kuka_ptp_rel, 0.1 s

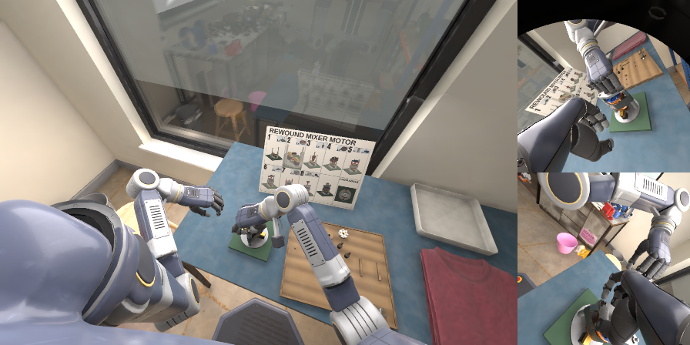R joints -27 25 -19 80 39 -84 -56, 337 146 134, -1 0 -100, -25 97 0, 4, tips 15 34 105, 22 61 108, 7 45 72, -10 41 64, -22 40 58. L joints 48 8 -2 99 52 -114 -89, 350 286 154, 10 -18 -98, -46 87 -21, 19, tips 15 -30 125, 21 -64 125, 4 -65 126, -12 -65 122, -28 -67 109. Torso joints 708. Base. Camera 105 28 764, 60 22 -77, 34 -94 0

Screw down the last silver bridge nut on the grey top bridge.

R: GRIP(0.6)
R: SET_index({index_x -0.2, index_y -1.1, index_z 0.1})
